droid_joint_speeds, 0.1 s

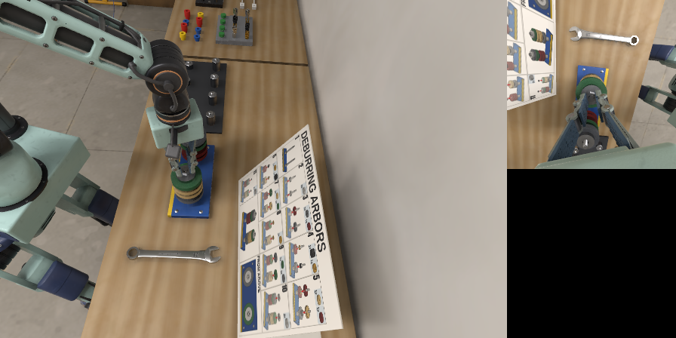R joints 20 13 44 118 -11 54 85, 399 134 170, 0 0 -100, -82 -58 0, 18. Torso joints 330. Base. Camera 600 -221 758, -6 56 -83, 97 23 9

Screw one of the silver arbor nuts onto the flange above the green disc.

[-0.34, -0.08, -0.37, 0.03, 0.14, -0.03, 1.95, 0.93, 0.000, 0.000, 0.000, 0.00]
